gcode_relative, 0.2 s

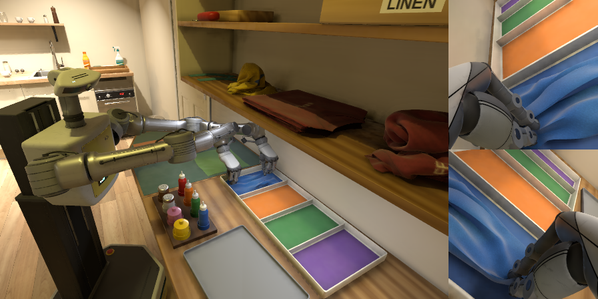R 643 151 26, 1 -1 -100, 59 -81 1, 0, tips 17 40 135, 26 53 135, 4 51 136, -11 44 63. L 811 239 25, 1 0 -100, -64 77 -1, 0, tips 17 -42 135, 27 -53 135, 6 -50 135, -11 -45 61. Base. Camera 605 -822 699, -1 89 -46, 100 2 2

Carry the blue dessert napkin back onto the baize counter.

T1 G91 G1 X0.8 Y-1.9 Z7.4 A-1.6 B-1.0 C0.2 S0.0
T1 M100 (ring) 0.0 0.1 -0.9
T2 G91 G1 X0.5 Y-1.4 Z8.4 A-1.6 B-0.9 C0.0 S0.0
T2 M100 (ring) 0.0 -1.5 -0.9
